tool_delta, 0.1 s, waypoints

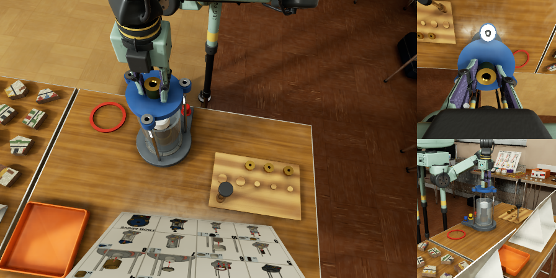R -83 410 307, 0 100 0, -100 0 8, 35. Base. Camera 1457, 7 90 42, 100 -8 0

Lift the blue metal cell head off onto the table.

R489467497500500499491 B500500500
